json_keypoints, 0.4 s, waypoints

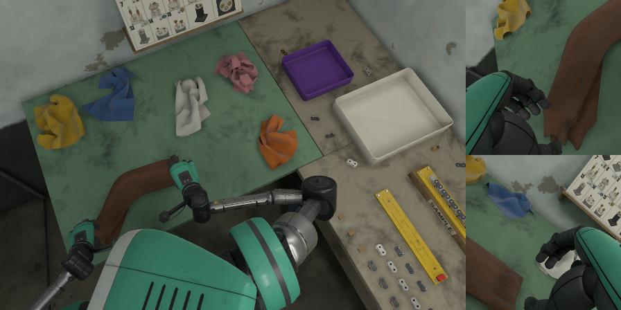R 418 -116 933, 42 1 -91, 91 1 42, 45, tips 15 17 124, 24 77 125, 7 77 125, -10 41 66, -22 39 60. L 348 194 882, 3 -1 -100, -100 2 -3, 43, tips 15 -18 124, 21 -76 125, 4 -76 125, -12 -76 122, -28 -78 110. Base. Camera -27 -108 2042, 35 -16 -92, -43 -90 0
{"right": {"points": [366.7, -117.0, 1041.8, 387.9, -116.2, 919.2, 447.1, -115.7, 947.0], "thumb": [14.8, 16.6, 124.4], "index": [23.8, 77.0, 125.3], "middle": [6.6, 77.0, 125.3], "ring": [-10.1, 40.6, 65.9], "little": [-21.5, 38.7, 59.8]}, "left": {"points": [345.1, 194.5, 1001.9, 316.6, 194.4, 881.1, 379.8, 193.2, 882.8], "thumb": [14.6, -17.8, 124.3], "index": [21.2, -76.0, 125.2], "middle": [3.9, -76.0, 125.2], "ring": [-12.4, -76.4, 121.7], "little": [-27.9, -78.5, 109.6]}, "base": [0.0, 0.0, 0.000]}

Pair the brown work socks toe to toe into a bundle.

{"right": {"points": [366.5, -117.1, 1041.9, 387.7, -116.3, 919.3, 447.0, -115.8, 947.0], "thumb": [15.0, 16.3, 124.4], "index": [23.7, 77.1, 125.3], "middle": [6.6, 77.1, 125.3], "little": [-21.2, 39.1, 59.4]}, "left": {"points": [338.7, 202.3, 991.0, 314.5, 209.8, 868.9, 379.0, 188.0, 873.8], "thumb": [15.5, -15.5, 124.3], "index": [21.2, -76.5, 125.2], "middle": [3.9, -78.5, 125.2], "ring": [-12.4, -78.8, 121.7], "little": [-27.8, -79.0, 109.5]}, "base": [0.1, 0.1, 0.000]}
